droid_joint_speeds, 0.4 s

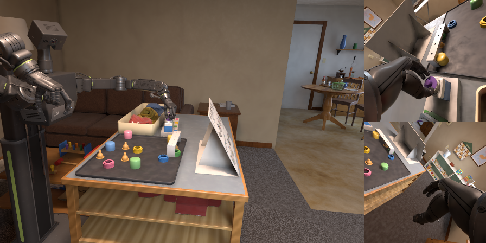R joints 30 127 -24 101 138 -60 -26, 384 -472 333, 0 0 -100, 96 29 0, 56, tips 13 5 105, 20 74 105, 5 74 105, -9 34 55, -18 33 50. L joints 82 59 -81 77 103 -57 -30, 605 321 118, 2 -2 -100, -74 67 -2, 29, tips 12 -18 104, 20 -60 105, 5 -60 105, -9 -34 52, -18 -33 47. Torso joints 668. Base. Camera 839 -1154 521, -10 96 -27, 99 11 4

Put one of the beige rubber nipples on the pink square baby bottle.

[0.00, 0.00, 0.00, 0.00, 0.00, 0.00, 0.00, 0.30, 0.000, 0.000, 0.000, 0.000, 0.000, 0.000, 0.000, 0.000, 0.000, 0.000, 0.000, 0.000, 0.000, 0.000, 0.000, 0.07, 0.02, 0.02, 0.08, -0.03, -0.06, 0.09, 0.59, 0.000, 0.008, 0.000, 0.000, -0.007, 0.000, 0.000, -0.007, 0.000, 0.000, 0.001, 0.005, 0.000, 0.000, 0.005, 0.000, 0.000, 0.000, 0.000]
